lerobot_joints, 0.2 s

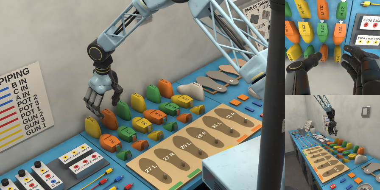R joints -12 47 15 88 -19 40 -68, 791 298 165, 13 3 -99, -24 97 0, 64, tips 0 -45 176, 30 42 178, 0 42 178, -30 42 178. Torso joints 530. Camera -557 700 1067, 78 -33 -53, -44 -89 -9
{"j1.pos": -12.3, "j2.pos": 47.0, "j3.pos": 15.4, "j4.pos": 87.5, "j5.pos": -18.9, "j6.pos": 40.3, "j7.pos": -67.9, "grip.pos": 42, "thumb_x.pos": 0.0, "thumb_y.pos": -45.2, "thumb_z.pos": 175.7, "index_x.pos": 30.3, "index_y.pos": 42.1, "index_z.pos": 178.2, "middle_x.pos": 0.0, "middle_y.pos": 42.1, "middle_z.pos": 178.2, "ring_x.pos": -30.3, "ring_y.pos": 42.1, "ring_z.pos": 178.2, "t1.pos": 530.0}

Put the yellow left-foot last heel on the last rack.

{"j1.pos": -14.6, "j2.pos": 51.6, "j3.pos": 15.1, "j4.pos": 80.6, "j5.pos": -19.3, "j6.pos": 42.2, "j7.pos": -67.2, "grip.pos": 42, "thumb_x.pos": 0.0, "thumb_y.pos": -45.1, "thumb_z.pos": 175.8, "index_x.pos": 30.3, "index_y.pos": 42.1, "index_z.pos": 178.0, "middle_x.pos": 0.0, "middle_y.pos": 42.1, "middle_z.pos": 178.0, "ring_x.pos": -30.3, "ring_y.pos": 42.1, "ring_z.pos": 178.0, "t1.pos": 530.0}
